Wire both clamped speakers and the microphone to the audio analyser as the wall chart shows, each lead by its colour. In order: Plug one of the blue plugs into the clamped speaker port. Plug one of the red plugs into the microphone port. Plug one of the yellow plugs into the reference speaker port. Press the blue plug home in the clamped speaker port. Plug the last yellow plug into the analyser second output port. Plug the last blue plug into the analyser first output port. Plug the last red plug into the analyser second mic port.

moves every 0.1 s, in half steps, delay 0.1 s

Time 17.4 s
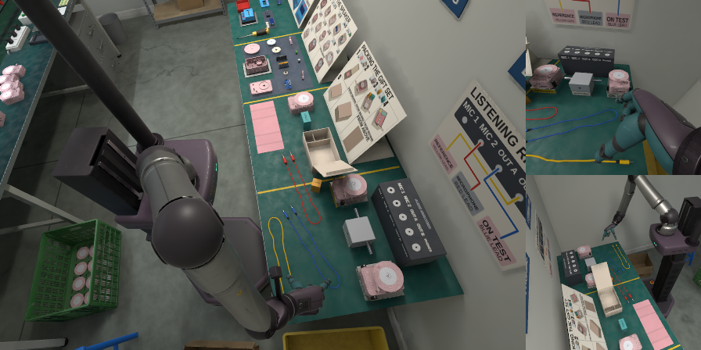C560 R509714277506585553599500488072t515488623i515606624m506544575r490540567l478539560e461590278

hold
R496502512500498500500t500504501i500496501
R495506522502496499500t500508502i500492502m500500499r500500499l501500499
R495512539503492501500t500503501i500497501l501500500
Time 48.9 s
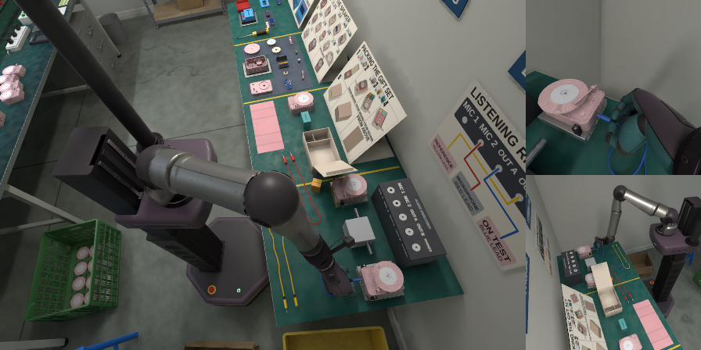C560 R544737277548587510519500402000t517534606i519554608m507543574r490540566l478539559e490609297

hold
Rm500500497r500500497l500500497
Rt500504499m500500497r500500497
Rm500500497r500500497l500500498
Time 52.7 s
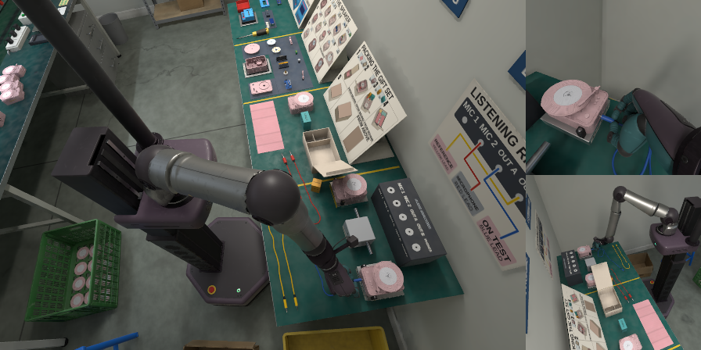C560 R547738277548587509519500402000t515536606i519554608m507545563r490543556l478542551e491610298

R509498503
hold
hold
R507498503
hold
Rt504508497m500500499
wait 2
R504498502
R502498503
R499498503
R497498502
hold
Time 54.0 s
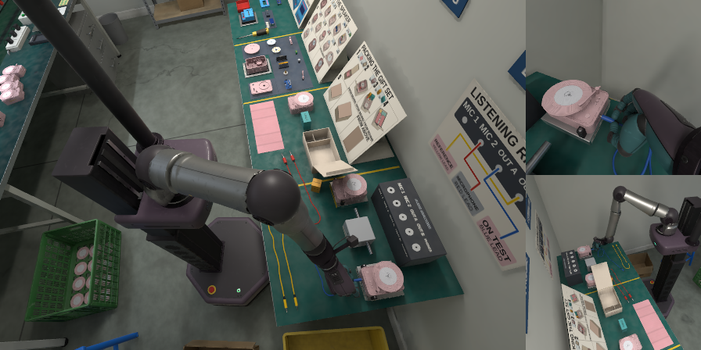C560 R547738278548587509519500402000t515536606i519554608m507545562r490543556l478542551e491609298

R497498502
hold
R498498501
hold
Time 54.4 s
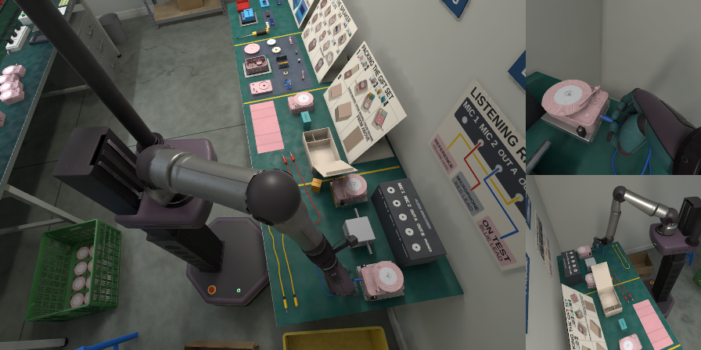C560 R546737278548587510519500402000t516536606i519554608m507545562r490543556l478542551e491609298

hold
R500498500500506500500t503507497i501493496
R501498502500510500500t503504498i501495498
R503498501500514500500m500500501
R504498502500514500500t503505498r500499501l501500501
R506500501500516500500t503506498i501494497l501500500
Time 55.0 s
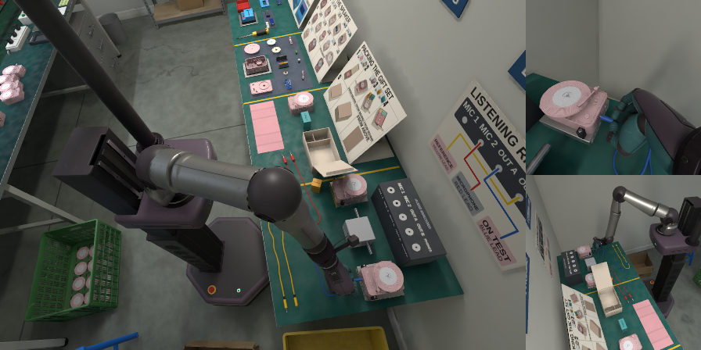C560 R546737278548587507515500401000t516536606i519554609m507545563r490543556l478542551e492609300

R507500503500516500500t503507497r500500499
R508500502498516501500i501493496r500501499
R508498502498514501500t503508497
R508498502500514500500
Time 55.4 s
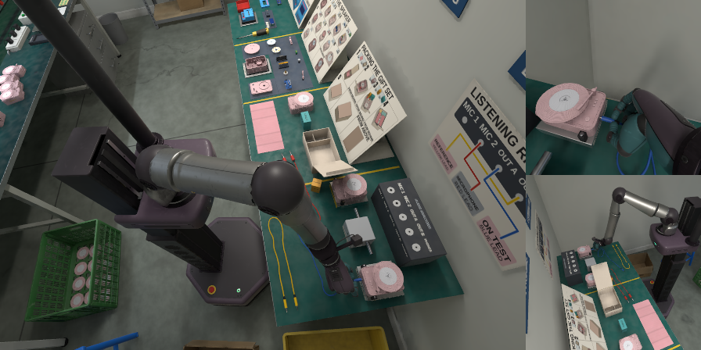C560 R547737278548587503506500400000t516536606i519554609m507545563r490543556l479542551e493610303

R508498502499514498500m500500499
hold
R506498501500506500500i502492495
R504498499500502500500
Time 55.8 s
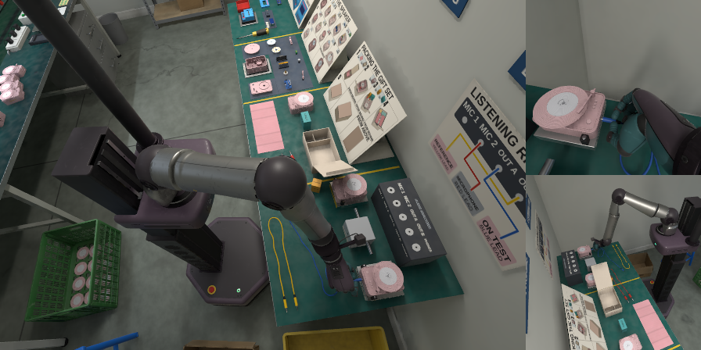C560 R547737278549587499498500400000t516536606i519554609m507545563r490543556l479542551e495610306

hold
hold
hold
hold
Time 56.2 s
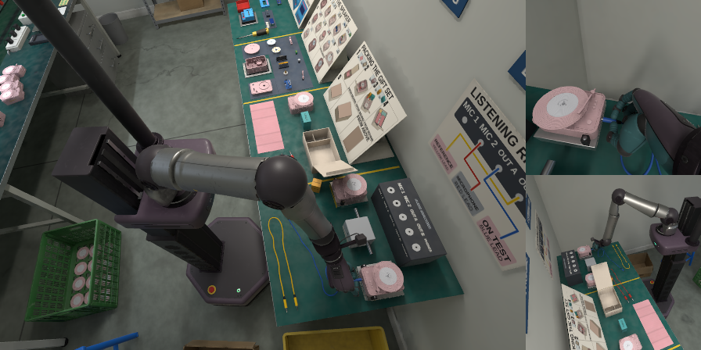C560 R548737278549587499497500400000t516536606i520554609m507545562r490543556l479542551e495610306

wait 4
R502498499
R500498500
R497498499
R496498498
R494498499
R494498499
hold
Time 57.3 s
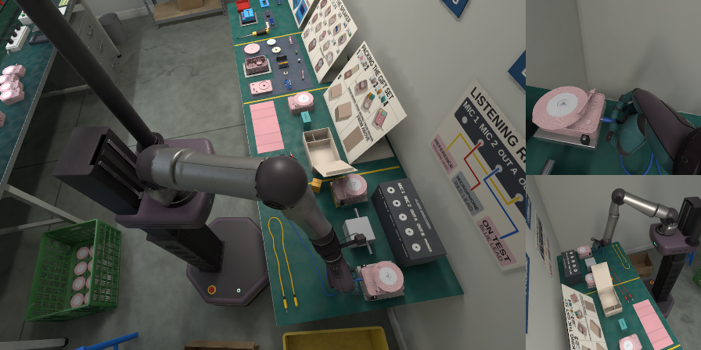C560 R547737278549587499497500400000t516536606i520554609m507545562r490543556l479542551e495610306

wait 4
Rt502512494i501489493m500500501
R500498500t503515492i502486491
R502500499i502486490
R503500501
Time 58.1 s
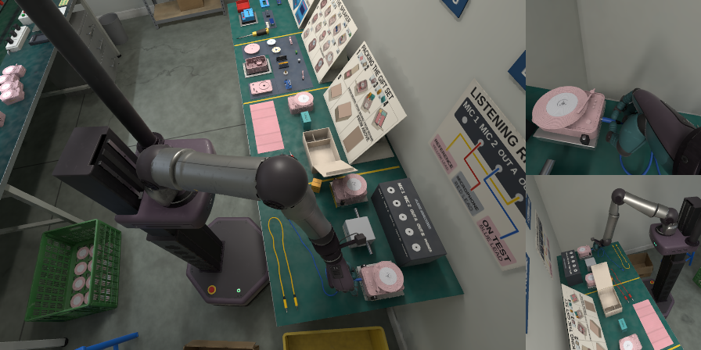C560 R547737278549587498497500400000t517536607i519554609m507545563r490543556l479542551e495610306

R504500499t503515491
hold
R507500500
R507500500
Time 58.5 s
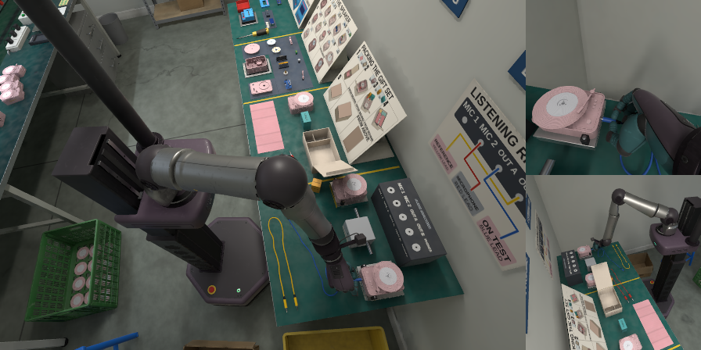C560 R547737278548587498497500400000t516536606i519554609m507545563r490543556l479542551e495610306

R507498500
R507498500
hold
R509498499
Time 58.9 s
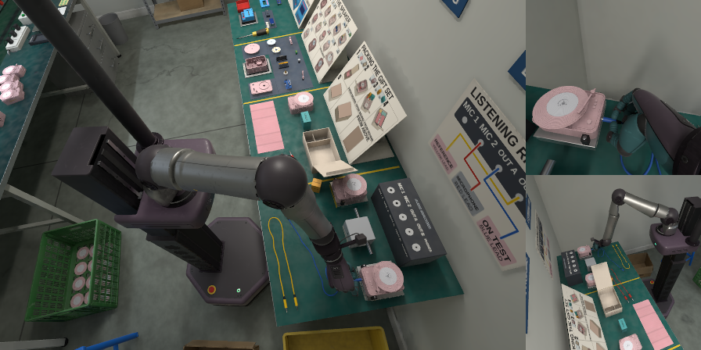C560 R548738278548588498497500400000t516536606i519554609m507545563r490543556l479542551e495610306

R509500499
R510500501
R508500502
hold
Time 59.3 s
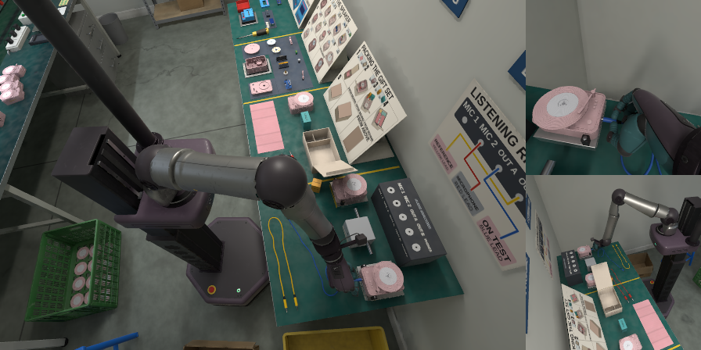C560 R548738278548587498497500400000t515536606i519554609m507545563r490543556l479542551e495610306

hold
hold
R510498501
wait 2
R506500501t504514493i503486491m500500499
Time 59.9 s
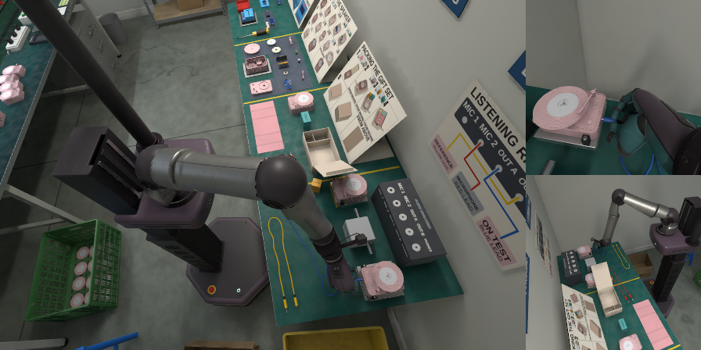C560 R548738278548588498497500400000t515536606i519554609m507545563r490543556l479542551e495610306

R503500501t504512494i502488492
R500500500t504511495i502489493
R497500499t504510496i502490494l499500500
Rt503505498i501496496m500499503r500499501l500499501
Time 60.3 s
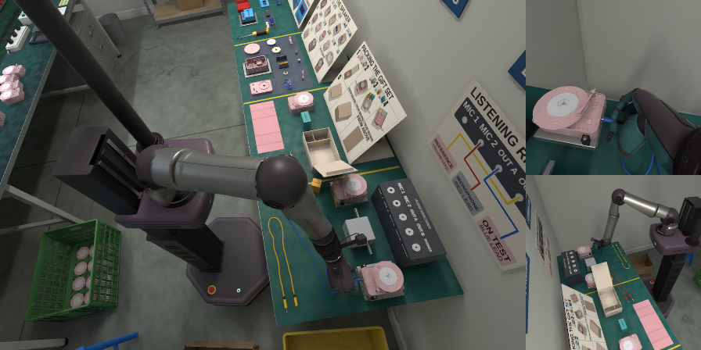C560 R548738278549587498497500400000t516536606i520554609m507545562r490543556l479542551e495610306

Rt502497499i499505498m500498507r500498505l501497503
Rt501492500i498513499m499501508r500499506l501498507
Rt501490502i498514501m499500509r500499504
Ri498509501r500500502l500500504
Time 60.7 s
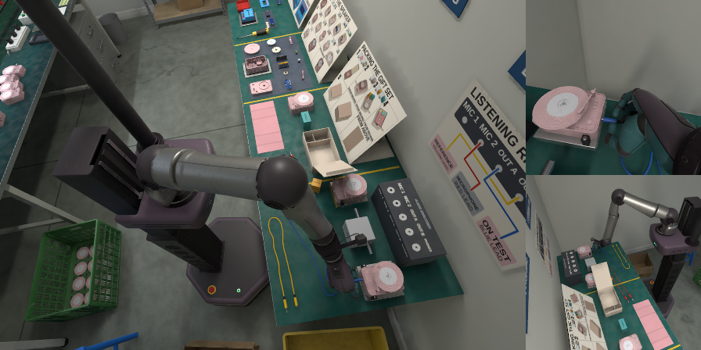C560 R548738278549587498497500400008t517531606i519563607m506544570r490541562l479539556e495610306

Rt500497500i499503500m500499503r500500502
Rr500500502l500500501
Rr500500502l500500501
hold
Rr500499501
Rr500499501
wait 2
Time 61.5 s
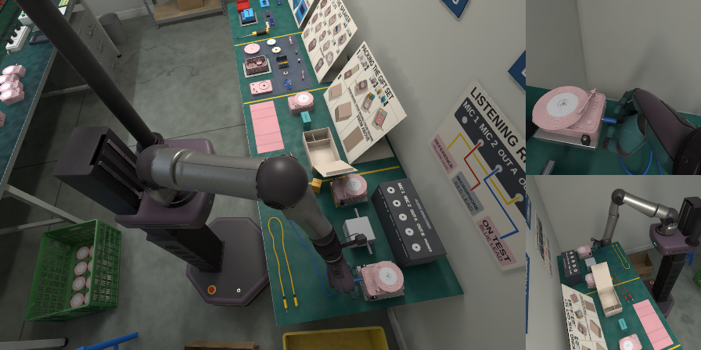C560 R548738278549587498497500400015t517526606i517568608m506544575r490540566l478539559e495610306

R493488500i500499500
R488476500
R482458498
R476450496500498500500
R469448496500488500500
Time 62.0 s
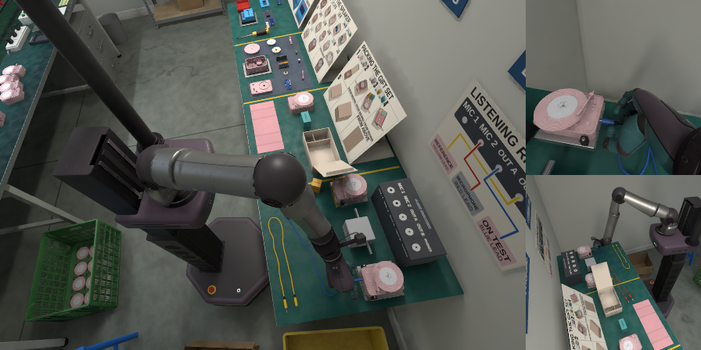C560 R546734278549587498497500400014t517526606i517567608m506543574r490540566l478539560e494607306

R462456501500478500500
R456464512500468500500
R453468523500464500500
R450472537501462502500
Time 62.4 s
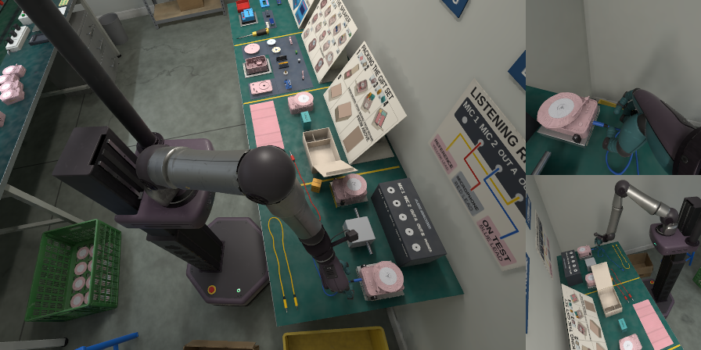C560 R541726278548587503508500400014t517526606i517567608m506543574r490540566l478539560e488598303

R450474547501462502500
R449478557500462500500
R451480563500462500500e467478476
R451484568500462500500
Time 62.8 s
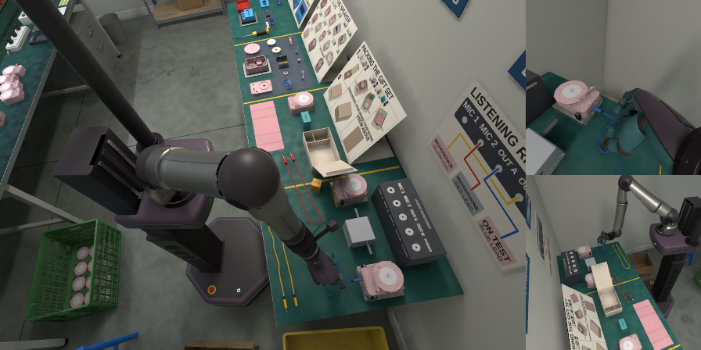C560 R532722286545588514530500405014t517526606i517567608m506543574r490540566l478539560e482592299

R453486571500462500500
R457490573500460500500
R462494573501460502500
R466496572501460502500
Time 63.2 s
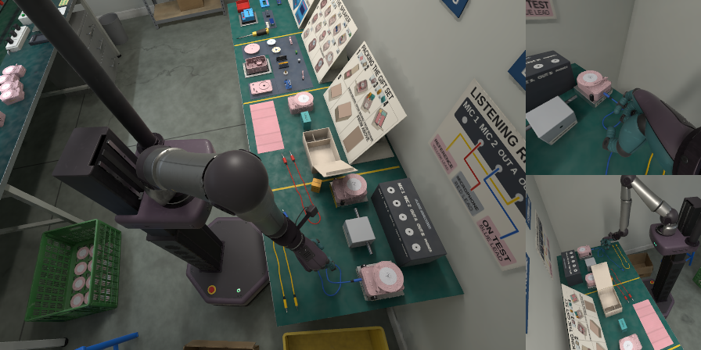C560 R524719299541588524551500414014t517526606i517567608m506543574r490540566l478539560e478589296

R469498573500462500500
R469500577500462500500
R470502582500462500500
R470504586500462500500
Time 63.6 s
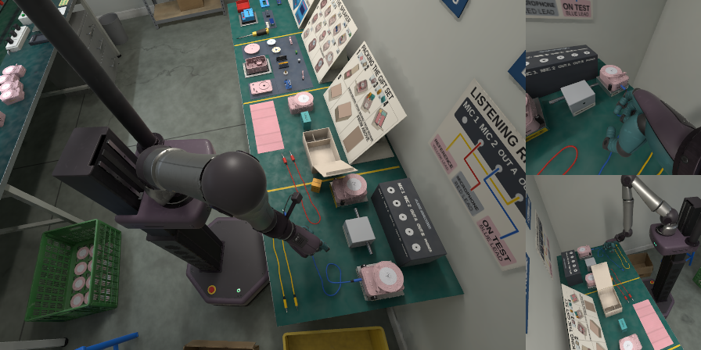C560 R518719312533588532570500428014t517526606i517567608m506543574r490540566l478539560e478589296

R469504592502462499500
R472504592502464499500
R472504592502466499500
R474504591500466500500
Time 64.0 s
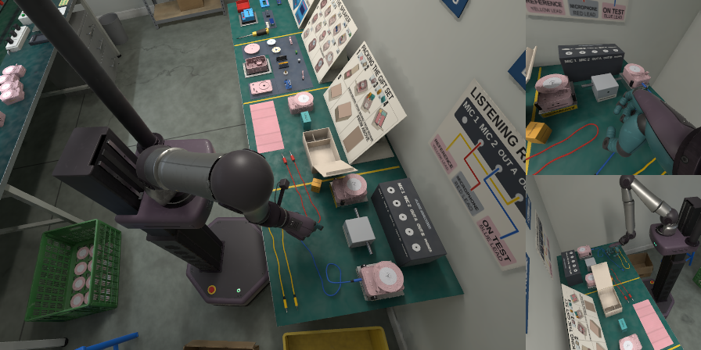C560 R513720328525588539584500446014t517526606i517567608m506543574r490540566l478539560e481592298

R474506591500466500500
R475506593500466500500
R477504592500466500500
R478504594500464500500
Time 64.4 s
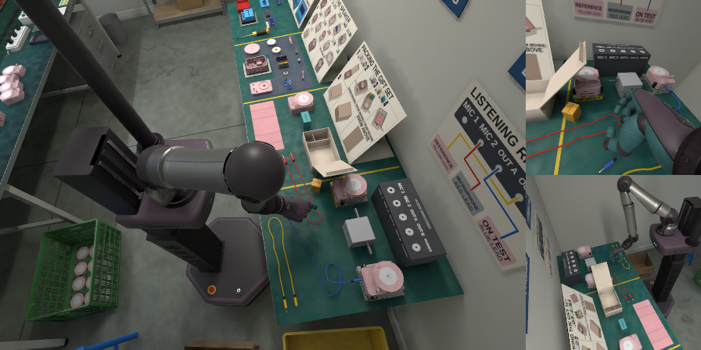C560 R509721344517588543593500464014t517526606i517567608m506543574r490540566l478539560e486594304

R479506592501464502500
R482506593503464501500
R484504592502464499500
R486506595500470500500
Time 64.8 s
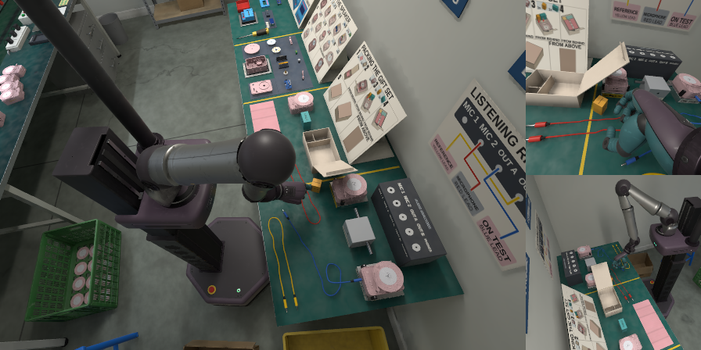C560 R505722361507588546599500485014t517526606i517567608m506543574r490540566l478539560e490596311

R487512597500476500500
R492522596500480500500
R497530590500482500500
R498538585500484500500
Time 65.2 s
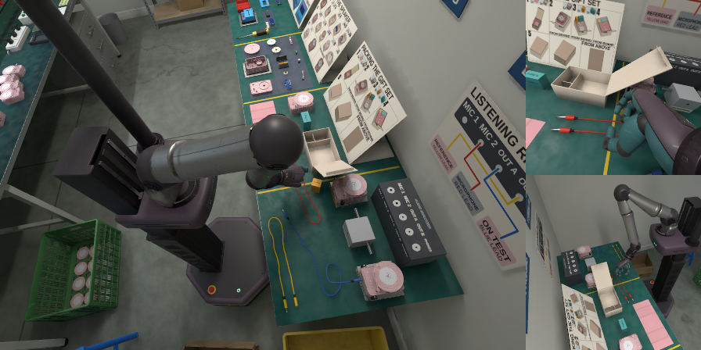C560 R503724378499588547600500502014t517526606i517567608m506543574r490540566l478539560e495600322

R500544581500484500500
R500548581502484499500
R505548580502484499500
R504544572500488500500
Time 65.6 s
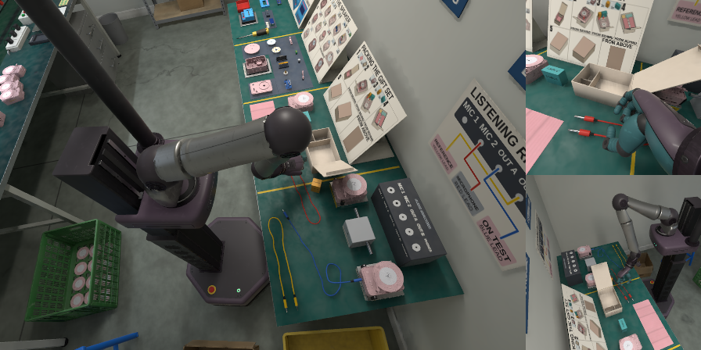C560 R504732393494588546599500512014t517526606i517567608m506543574r490540566l478539560e500608333

R505540559500490500500
R504530546500492500500
R504522531500494500500
R502510518
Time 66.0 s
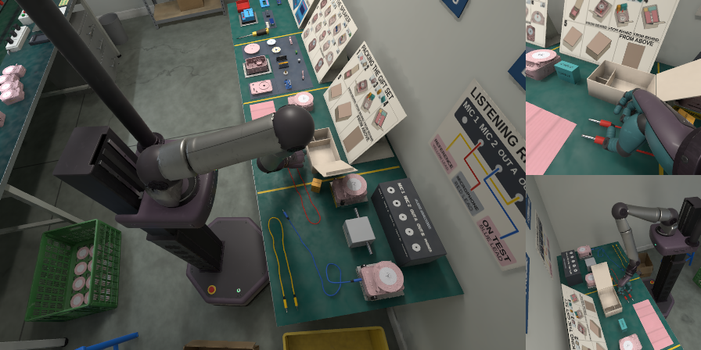C560 R505739404491588546598500519014t517526606i517567608m506543574r490540566l478539560e502616341

hold
R498500501
hold
hold
hold
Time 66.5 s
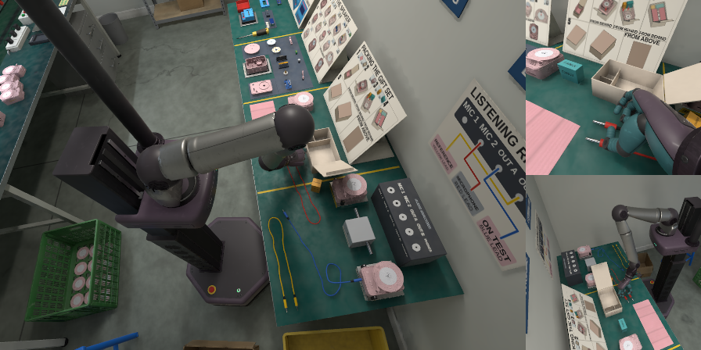C560 R505741407490588546598501520014t517526606i517567608m506543574r490540566l478539560e502617343

hold
R499498496
hold
hold
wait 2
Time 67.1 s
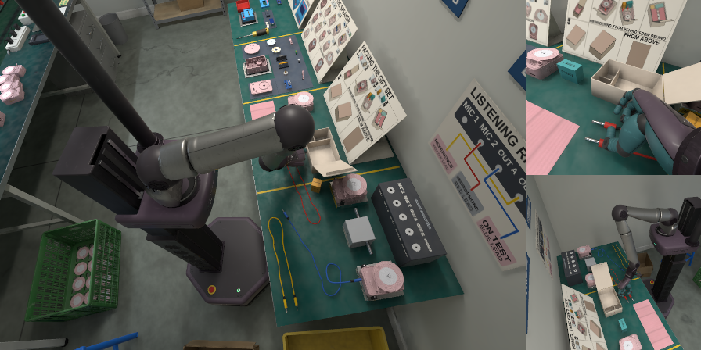C560 R505741406490588546598501520014t517526606i517567608m506543574r490540566l478539560e502617343

R497502499502498499500
R500506500
R500512500500496500500
R500518500500496500500
R498520501499494498500
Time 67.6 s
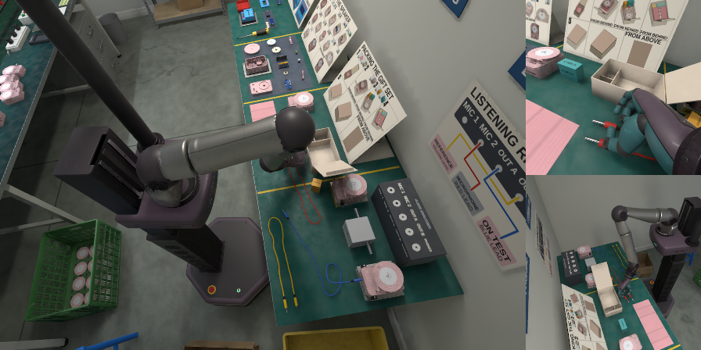C560 R506743407489588546598500522014t517526606i517567608m506543574r490540566l478539560e503619343

R500522500
R498522501502496499500
R498522501502496499500
R498518501500496500500
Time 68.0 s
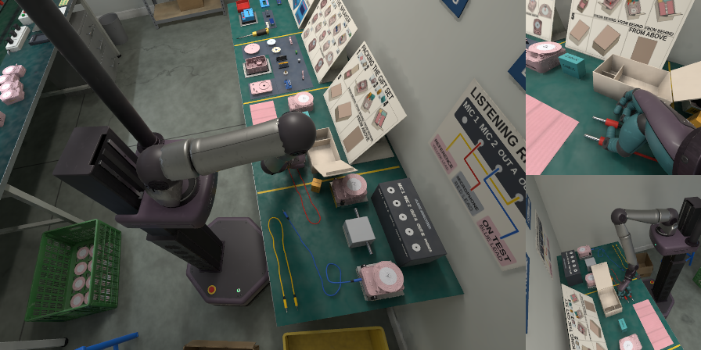C560 R506747407489588546597500524014t517526606i517567608m506543574r490540566l478539560e503622343

R498514501500496500500
hold
Rt498500501
hold
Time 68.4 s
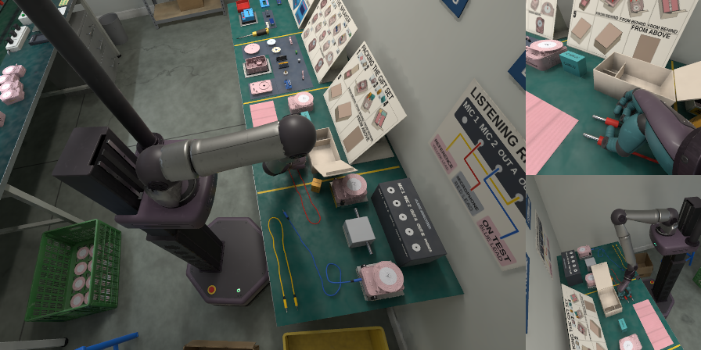C560 R506748407487588545596501527014t519526606i517567608m506543574r490540566l478539560e504624342

Rt497500501
Rt496500501
hold
hold
Rt498505500i501495500
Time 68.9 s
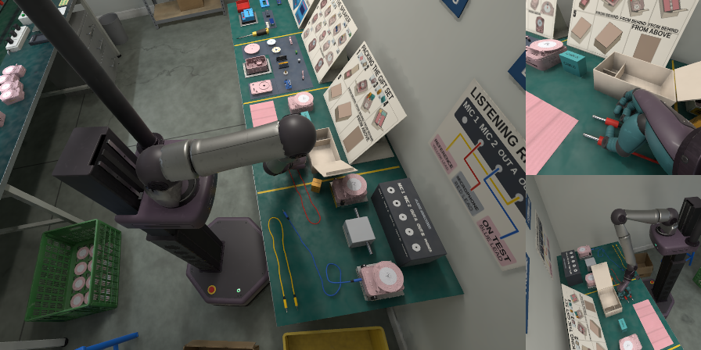C560 R506748407486588545596501527014t519526606i517567608m506543574r490540566l478539560e504624342

Ri500495500
Ri500495500
Ri500495500
Rt498502501i501495500
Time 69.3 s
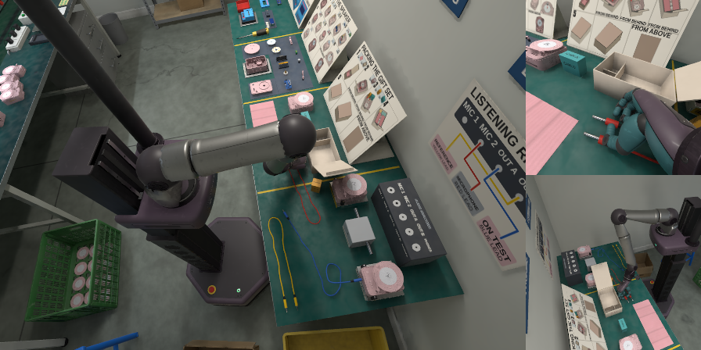C560 R506748407486588545596501527007t519530606i518562608m506543574r490540566l478539560e504624342

Rt498503501i501495500
Rt498504500i501495500
Rt498504500i500495500
Rt498499500i500498499
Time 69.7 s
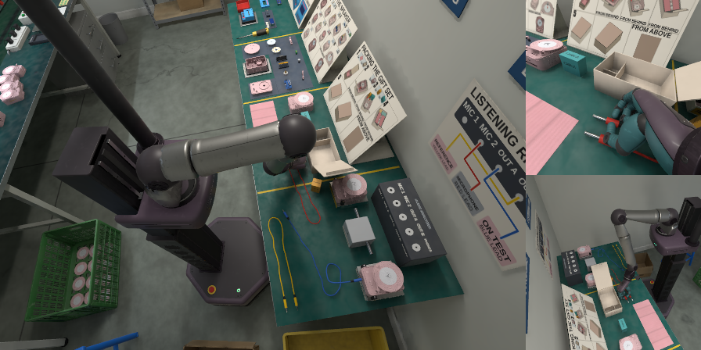C560 R506748407487588545596501527002t520533606i519557608m506543574r490540566l478539560e504624342

Rt499502499i501496497m500500498r500500499l500500499
Rt498504498i501494496m500500497r500500497l501500497
Ri501495497m500500497
Rm500500497r500500497l501501497
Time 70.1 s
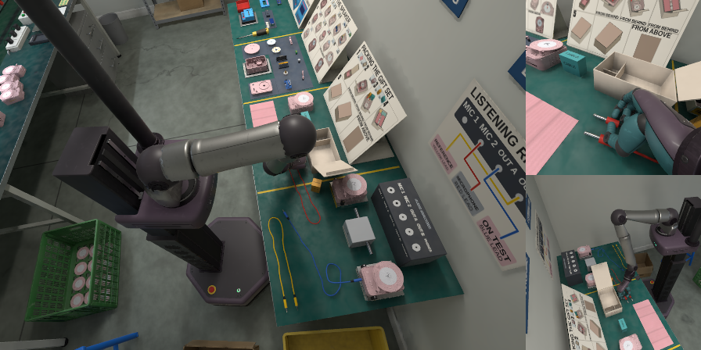C560 R506748408487588545596500527002t520533606i518557609m506543572r490540564l479539558e504624342

Rt498503498m500500497r500500497
Rm500500497l500500498
Rm500500497r500500497l500500498
hold
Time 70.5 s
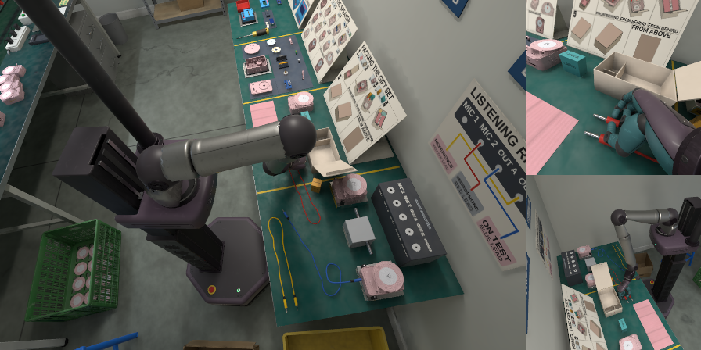C560 R506748407487588545596500526002t520534606i519558609m506544569r490540561l479540555e504624342

Rm500500497r500501497l500501498
hold
Rt498502499i501494496m500500497l500501498
R497504499m500501498r500501499
R497498499
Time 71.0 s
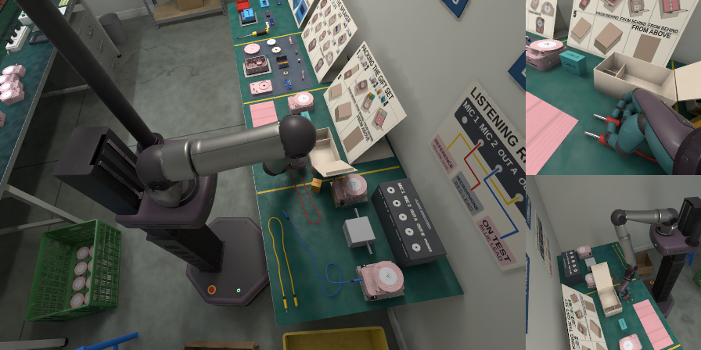C560 R506748407487588545596500526002t520534606i519558609m506544564r490541557l479541552e504624342

R497492499
R497486499m500501499r499501499
R496480498
R498476497t499501499i500497499m500500501r500501501l500500501
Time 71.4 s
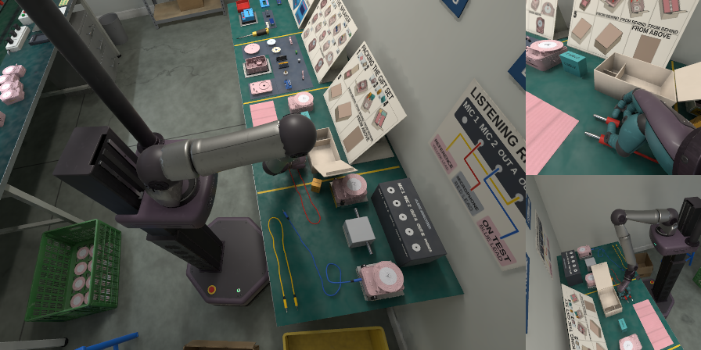C560 R506747408487588545596500526003t519533607i519557608m506545563r490542556l478541551e504623342

R497472495m500499503r500500502l500500502
R498470497m500499504r500499503l501499502
R499474498l501499502
hold
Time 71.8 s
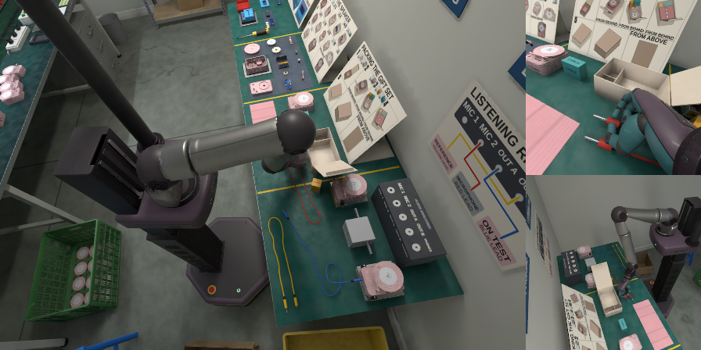C560 R506743407488588546596500526003t518533607i518557608m506544565r490542558l478541553e503619342

hold
hold
R497494492500502500500
R495488484500504500500t500501499m500500502r500500501l500500501
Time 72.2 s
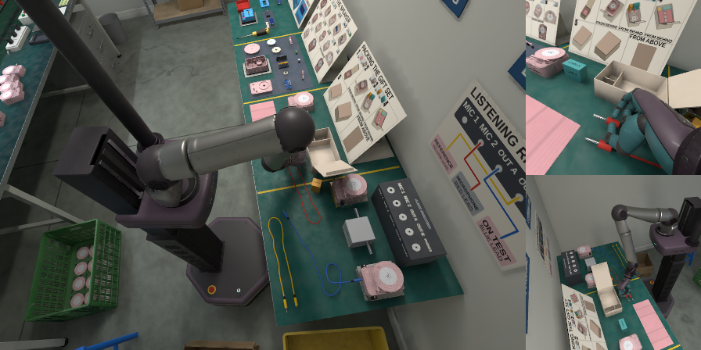C560 R506741407488588546596500526003t518533607i518557608m506544566r490541559l479540554e503617342

R492482474500506500500
R489478464500508500500
R486472454500510500500
R484468443500514500500t500503498
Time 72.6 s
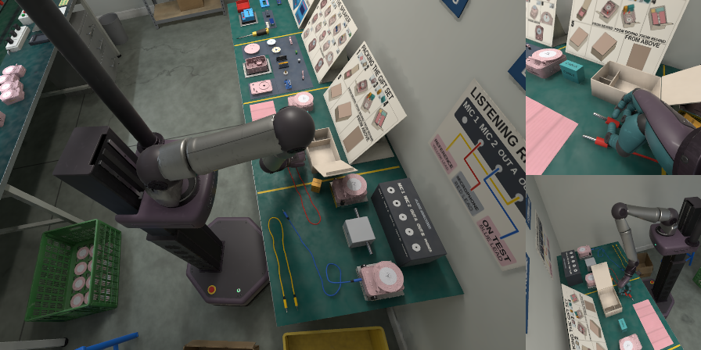C560 R505739404489588546597500523002t518533607i518557608m506544568r490541560l479540555e502615340

R485466438500516500500i501497499
R487466437500516500500
R492470436500516500500t499504501i500497501m500500506r500499506l500499505
R495478434500518500500
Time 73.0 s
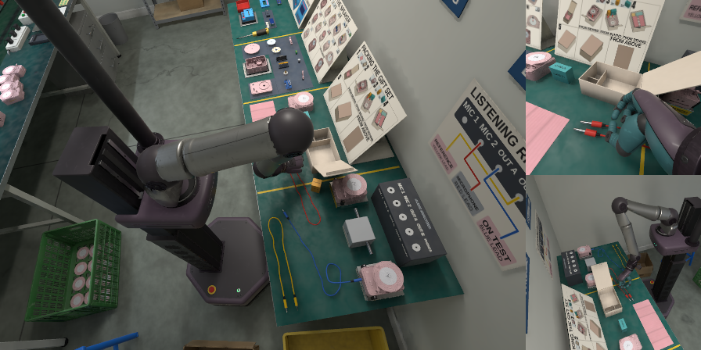C560 R503733394493588546599500515000t518536605i520553607m506544568r490541560l479540555e500610333

R499484433500522500500t500503501
R500490435500528500500t500504500i500499500r500500501
R503494436500530500500t500504500
R503496438500532500500t500501499i500498499
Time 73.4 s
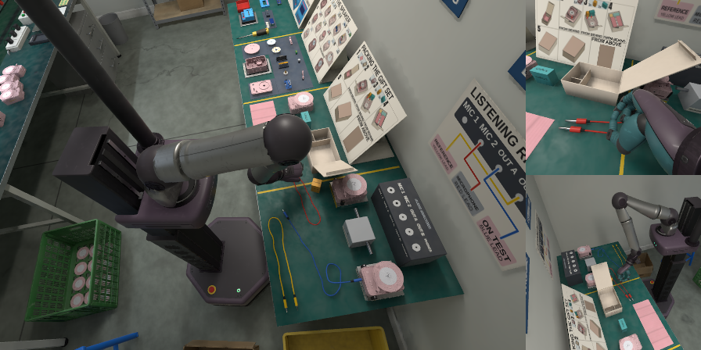C560 R503730381500588547600500499000t517540607i519552608m506544574r490540566l478539560e498607325

R505498439500532500500t501503498i501495497m500500498r500500498l500500498
R504498440500532500500t501504497i501494496m500500497r500500497l501500497
R505498439500534500500i501495497m500500497r500500497
R507498441500532500500m500500497r500500497l501501497
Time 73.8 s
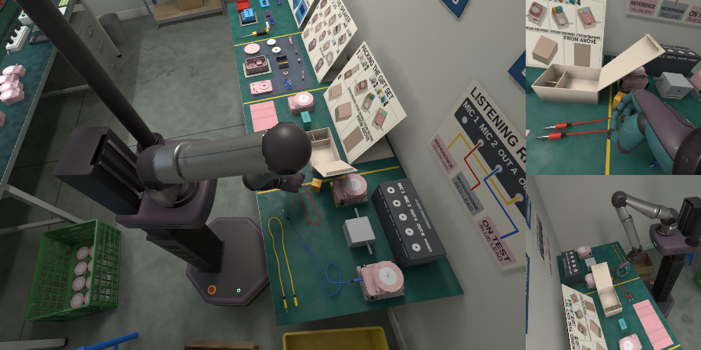C560 R504730372508588546598500482000t517540606i519551607m506544572r490540564l479539558e498607322

R507500441500532500500m500500497r500500497
R505500442500532500500m500500497r500500497l500500498
R505500439500534500500m500500497r500500497l500500498
R505498439500534500500m500500497l500500498
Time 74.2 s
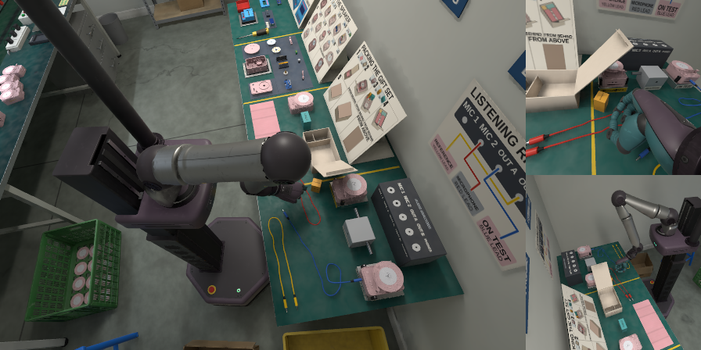C560 R506730360518588544592500461000t517540606i519551607m507544568r490540560l479540555e497608316

R507498438499534498500m500500497r500501497l500501498
R507498441499532498500m500500497l500501498
R506498443499532498500m500501498
R506500443500532500500m500501498r500501499l500501499e491502472
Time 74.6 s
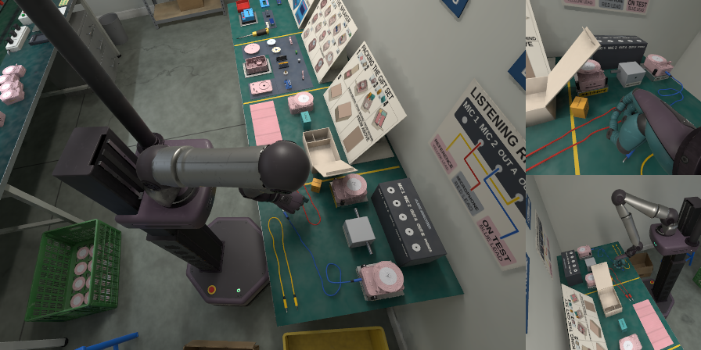C560 R508729350527588539582500443000t517540606i519551607m507544564r490541557l479541552e496609311

R507500445500532500500l500501499
R509500444500534500500r500501499
R513500446500532500500r499501499
R515500447500534500500r499501499
